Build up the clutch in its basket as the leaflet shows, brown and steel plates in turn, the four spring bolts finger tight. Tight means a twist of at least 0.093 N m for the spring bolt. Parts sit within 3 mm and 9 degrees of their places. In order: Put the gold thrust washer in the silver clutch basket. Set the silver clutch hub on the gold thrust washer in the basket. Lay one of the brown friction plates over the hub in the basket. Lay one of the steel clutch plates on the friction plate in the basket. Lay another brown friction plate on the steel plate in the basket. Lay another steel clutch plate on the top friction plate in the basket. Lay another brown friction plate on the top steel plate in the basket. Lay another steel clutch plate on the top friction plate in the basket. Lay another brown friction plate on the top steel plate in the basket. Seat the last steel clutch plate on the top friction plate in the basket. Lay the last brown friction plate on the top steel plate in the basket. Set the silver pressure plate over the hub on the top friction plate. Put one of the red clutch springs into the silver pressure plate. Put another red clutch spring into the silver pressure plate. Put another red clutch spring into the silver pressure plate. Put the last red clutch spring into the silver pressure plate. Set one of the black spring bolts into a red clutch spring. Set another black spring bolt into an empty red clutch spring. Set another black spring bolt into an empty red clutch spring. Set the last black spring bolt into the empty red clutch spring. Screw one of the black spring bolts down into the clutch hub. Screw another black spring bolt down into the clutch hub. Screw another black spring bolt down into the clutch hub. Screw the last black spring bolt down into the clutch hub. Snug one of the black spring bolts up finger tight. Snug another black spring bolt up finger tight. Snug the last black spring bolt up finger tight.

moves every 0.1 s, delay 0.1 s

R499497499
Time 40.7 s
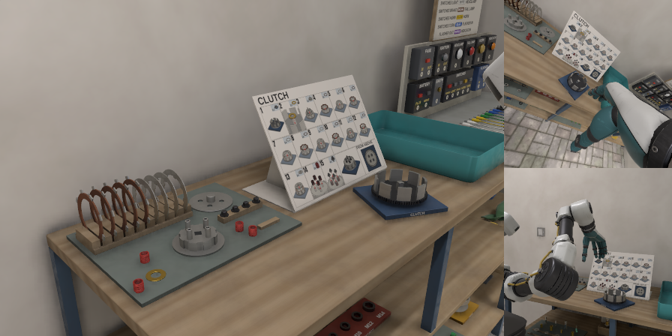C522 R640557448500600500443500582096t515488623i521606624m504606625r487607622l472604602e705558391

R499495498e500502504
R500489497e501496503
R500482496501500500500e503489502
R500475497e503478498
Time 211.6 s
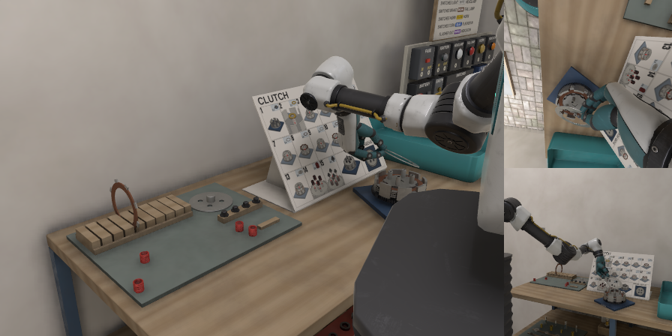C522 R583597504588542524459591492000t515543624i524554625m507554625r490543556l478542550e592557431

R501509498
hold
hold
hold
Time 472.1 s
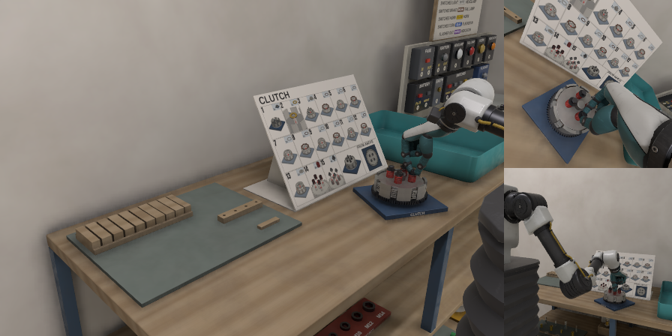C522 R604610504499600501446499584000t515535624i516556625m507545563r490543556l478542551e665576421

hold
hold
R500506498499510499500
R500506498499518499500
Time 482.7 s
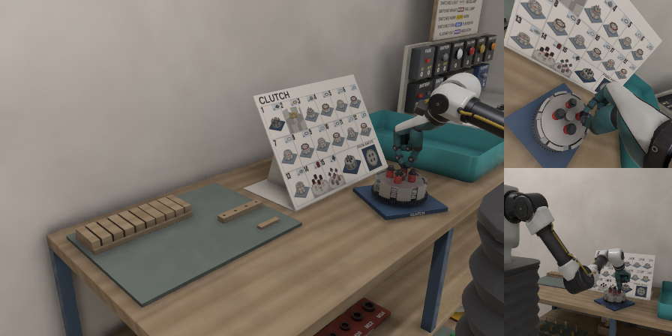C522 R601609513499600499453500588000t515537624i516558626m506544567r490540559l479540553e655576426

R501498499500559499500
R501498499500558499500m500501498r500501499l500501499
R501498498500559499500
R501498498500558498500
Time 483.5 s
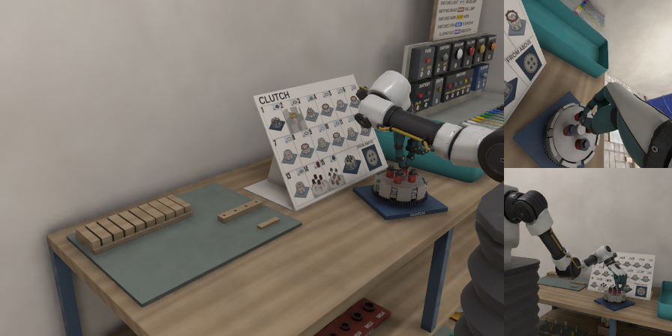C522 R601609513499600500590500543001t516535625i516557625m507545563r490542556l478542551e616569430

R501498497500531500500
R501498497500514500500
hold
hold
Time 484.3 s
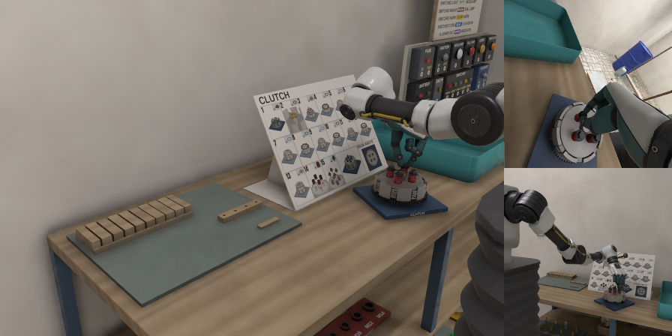C522 R602608513500600500600500500001t516535625i516557625m507545563r490542556l478542551e608558439

R501497499500455501500t500496500i500504500
R501498498500446500500t499495499i499506499m500500502r500499501l500499501
R500498499501445500500t499495500i499505500r501497503l500500503
R499498500501445500500t499498500m500499507r500499506l500499504
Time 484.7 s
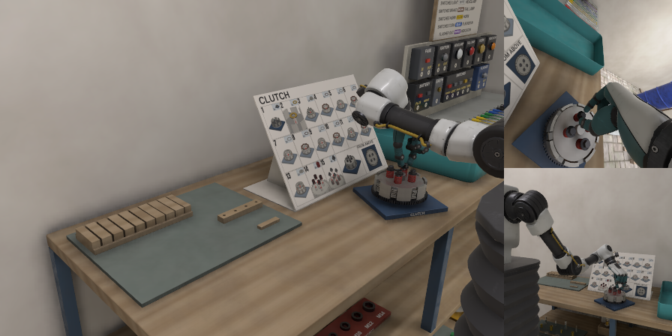C522 R602608513500600499585501552007t516531625i516561625m507545563r490542556l478541551e618571429

R500499500501444500500m500499504r500500505l501497504
R500499499500445500500t500501500m500499507r500499503l501498504
R500498499500445500500m499500505r500500502l501499504
R499498499500445501500m499500505r500500502
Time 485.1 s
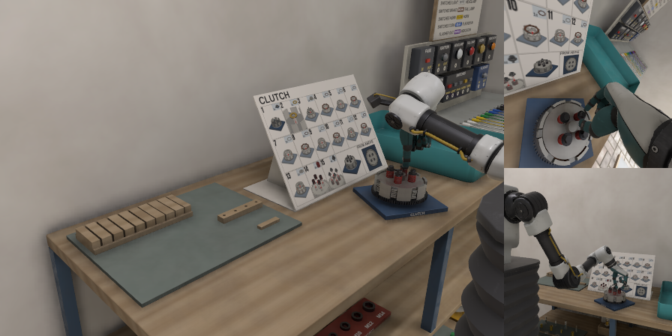C522 R602608513501600500524500597010t515529625i515564625m507543569r490540562l478539556e635579422

R499498499500445501500r500500502
R499498499500446501500r500500502
R499498499499445501500
R499499499499446501500
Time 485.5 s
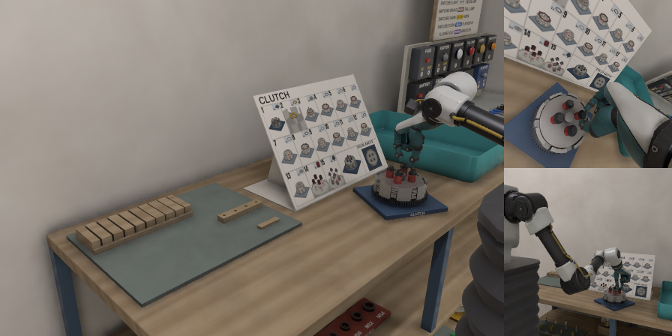C522 R601608513501600500451500587010t515529625i515564625m506543574r490540565l479539559e655576426

R499498500499449501500r500500501
R499498500499451501500
R499498500499452501500
R499499499499454501500
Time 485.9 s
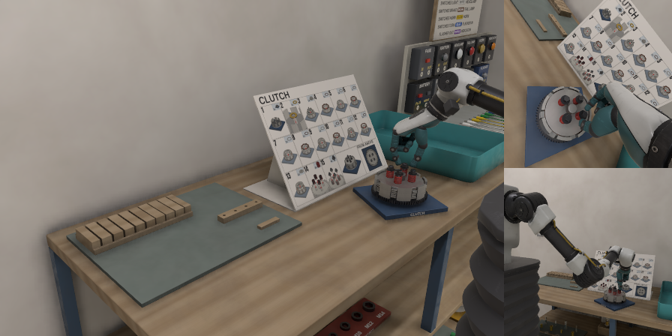C522 R601608513502600500405501532010t515529625i515564625m506543574r490540566l479539559e660567437

R499499499499456501500
R499499498499467501500
R499498498499483500500
R500498498500495500500
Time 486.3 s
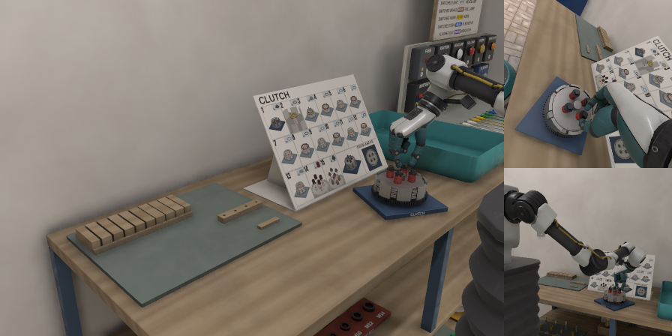C522 R601609513500600500403500475010t515529625i515564625m506543574r490540566l479539559e648559447

hold
hold
hold
hold
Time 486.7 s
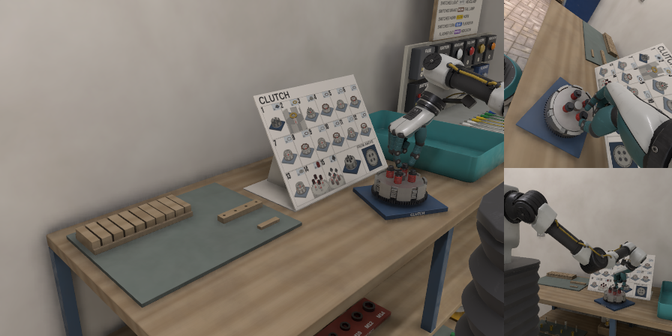C522 R601609513500600500404500471010t515529625i515564625m506543574r490540566l479539559e646558447

hold
R500498498
R500498498500504500500t500506500i501495500
R500498499500512500500
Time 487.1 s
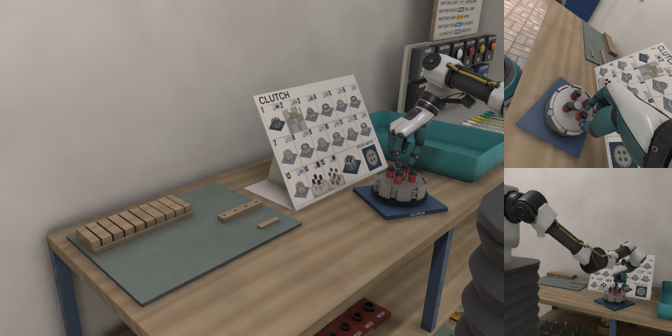C522 R601609513500600500404500471010t515529625i515564625m506543574r490540566l479539559e646558447

R500498500500514500500t500506500i501495500
R500498499t500501500i500495500
R500499499500509500500i500495500
R499499499500517499500t500505499i500497499
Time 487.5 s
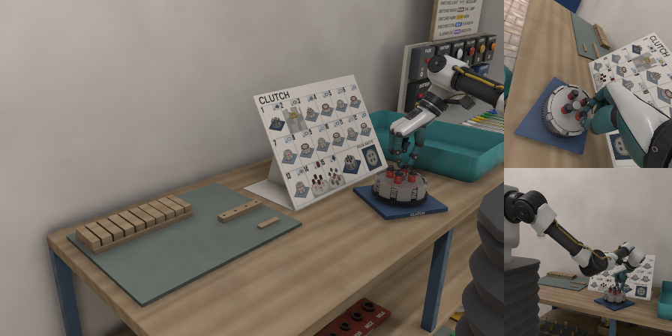C522 R601609513500600500401500484002t515534625i516559626m506543574r490540566l479539559e650560445

R500499499501530499500t501512497i501493497m500500498r500501498l500500499
R501499498501540500500t502517494i502489495m500500497r500500497l501500497
R501498498501546501500t502517494i502488495r500500497
R500498498500548501500i502486495m500500497r500500497l501501497
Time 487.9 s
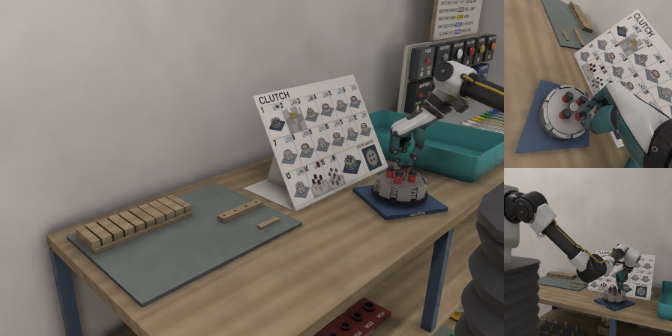C522 R601609513501600500402501521000t514535625i516557625m506544572r490540564l479539558e658565439

R499499499500549500500m500500497r500500497
R499499499501552500500m500500497r500500497l500500498
R500499499501554499500t503515495m500500497r500500497l500500498
R500498499500556499500
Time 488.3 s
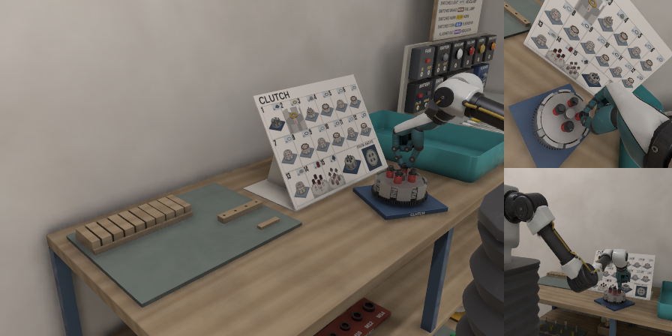C522 R601609513499600499437500578000t514536624i516557625m506544569r490540561l479540555e659574428

R500499499500556499500m500500497r500501497l500501498
R500499499500557499500
R500498499500556499500m500500497l500501498
R500498499500556498500
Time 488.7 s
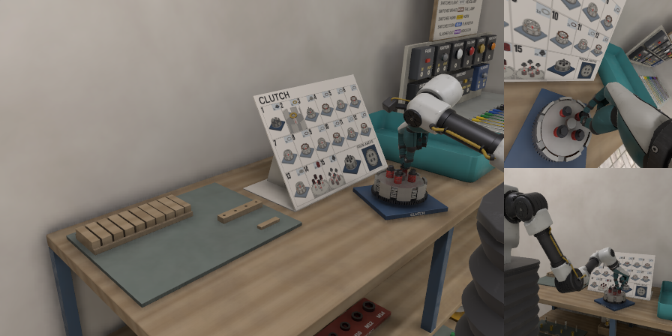C522 R601609513499600500509500600000t514536624i516557625m506544566r490541557l479540552e640579422

R500498498500557498500m500501498r499501499l500501499
R500498498500557499500
R500498498500556499500
R500498498499553499500i502487495r500502499
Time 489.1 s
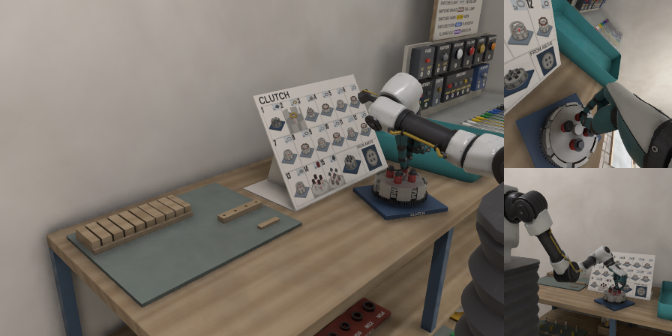C522 R601609513499600501577500564000t514536624i516557625m506545563r490541556l478541551e621573427

R500498498499551499500
R500498498499538499500
R500497498500519500500
R500498498500505500500t504516495
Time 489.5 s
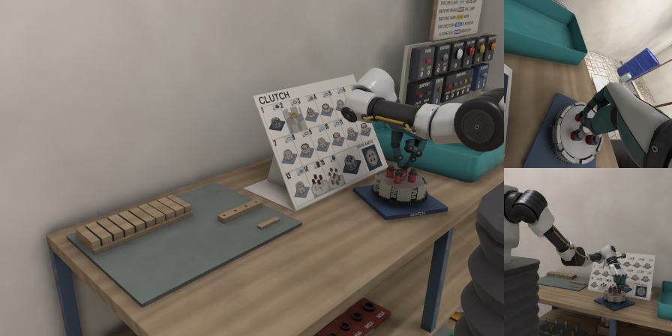C522 R601609513500600500600500507001t514536624i516557625m506545563r490543556l478542551e608558439

hold
hold
R500496498500494500500t503511497i502491497
R500495499500486500500t500503499i500497499
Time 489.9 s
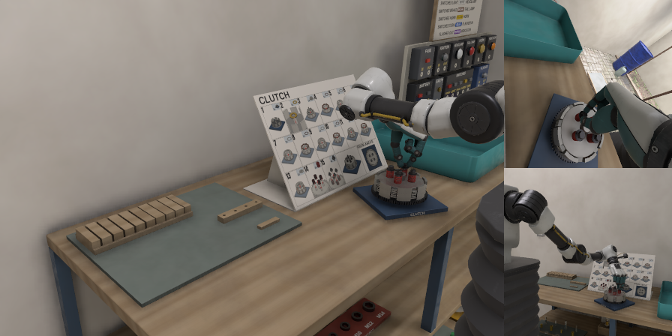C522 R601609513500600500600500498001t514536625i516557625m506545563r490543556l478542551e607556439

R501496499500471500500t500499500i500501500
R501496499500457500500t499497500i499503500
R501498498500448500500t499495500i499505500m500500501
R500498499501446500500t500495499i499506499m500500502r500499502l500499501
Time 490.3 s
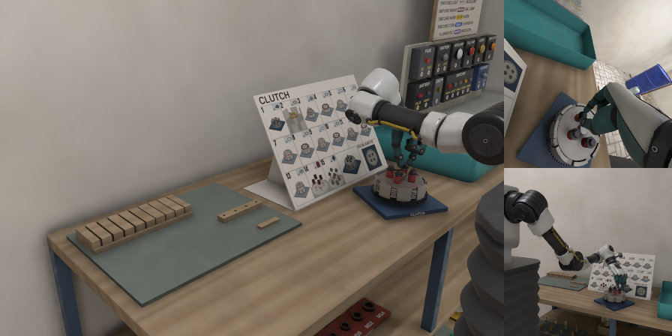C522 R601608513500600500594500534004t515533625i516559625m506545563r490543556l478542551e614566432

R500499499500444500500i500504500m500498505r500498506l501498505
R500498499500445500500t501499500i500502500m500497506r500498504l500499504
R500498500500445501500m500499506r500497504l500499503
R499498500500445501500m500500505r500499505l501498503
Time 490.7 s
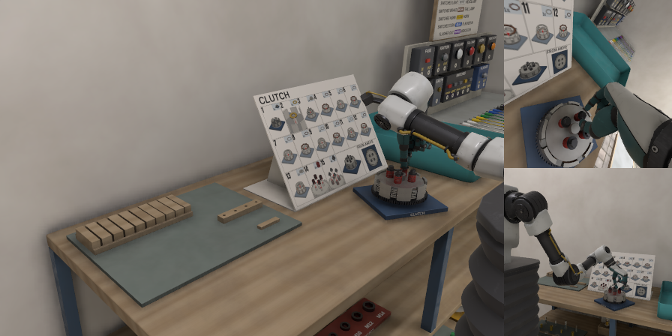C522 R601608513501600500544500590010t514528624i515565625m506543568r490541560l478540555e629578423

R499499499500444501500m500501504
R499499499500445501500r500501503l501499502
R499498499500445501500l500500501
R499498499499445501500r500500501l500501501
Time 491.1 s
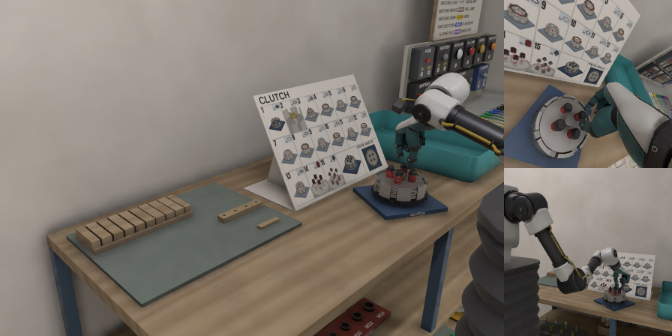C522 R601608513501600500470500595010t515529625i515565625m506543573r490540565l479538558e650578424

R499498499499447501500
R499498500499449501500l500501501
R500498500499450501500
R500499499499451501500
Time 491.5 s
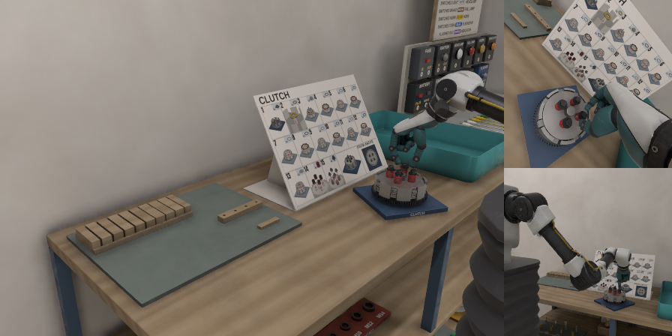C522 R601608513501600500413501549010t515529625i515565625m506543574r490540566l479539559e661569434

R500499499499452501500
R499500499499456501500
R499499499499467501500
R498498498499482500500
